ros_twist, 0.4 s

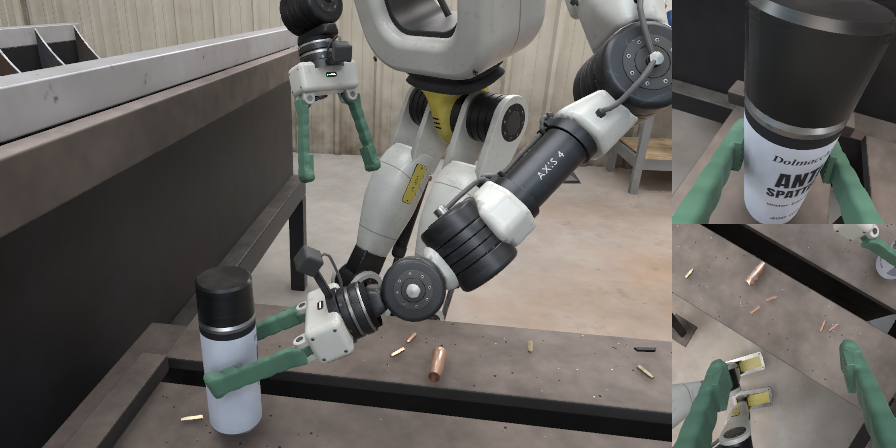R 300 144 275, 3 35 -93, 100 -8 0, 104. L 569 280 104, 76 -51 -41, -56 -83 -1, 62. Camera 786 819 520, -54 -75 -38, -82 58 0

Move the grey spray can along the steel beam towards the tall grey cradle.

right_twist: {linear: {x: 0.000, y: 0.000, z: 0.000}, angular: {x: 0.00, y: 0.00, z: 0.00}}
right_gripper: {position: 0.104}
left_twist: {linear: {x: -0.140, y: -0.055, z: 0.037}, angular: {x: 0.00, y: 0.00, z: 0.00}}
left_gripper: {position: 0.053}
